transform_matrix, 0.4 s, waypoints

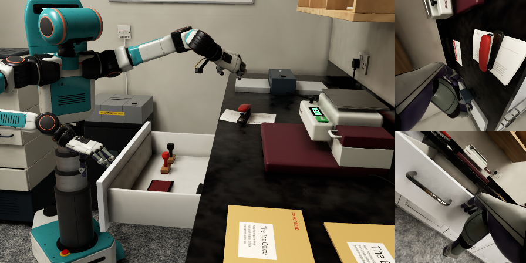R 531 -90 814, 19 19 -96, 68 68 27, 93, tips 15 -10 122, 21 102 119, 4 102 123, -12 102 121, -28 102 98. L 533 485 1076, -56 61 -56, -79 -60 14, 56, tips 15 -12 122, 21 -83 123, 4 -83 123, -12 -83 120, -28 -85 106. Camera 1668 -584 1354, -74 59 -32, 62 79 1
right matrix: -0.707 0.682 0.185 0.531 0.707 0.680 0.193 -0.090 0.005 0.267 -0.964 0.814; gripper: 0.093; thumb: 0.015 -0.010 0.122; index: 0.021 0.102 0.119; middle: 0.004 0.102 0.123; ring: -0.012 0.102 0.121; little: -0.028 0.102 0.098
left matrix: 0.253 -0.787 -0.562 0.533 -0.515 -0.602 0.611 0.485 -0.819 0.135 -0.558 1.076; gripper: 0.056; thumb: 0.015 -0.012 0.122; index: 0.021 -0.083 0.123; middle: 0.004 -0.083 0.123; ring: -0.012 -0.083 0.120; little: -0.028 -0.085 0.106

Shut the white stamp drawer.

right matrix: -0.705 0.662 0.253 0.594 0.709 0.659 0.251 -0.027 -0.001 0.356 -0.934 0.810; index: 0.021 0.105 0.119; middle: 0.004 0.109 0.122; ring: -0.013 0.110 0.118
left matrix: 0.253 -0.787 -0.563 0.533 -0.515 -0.602 0.610 0.485 -0.819 0.136 -0.557 1.077; thumb: 0.015 -0.011 0.122; ring: -0.012 -0.084 0.120
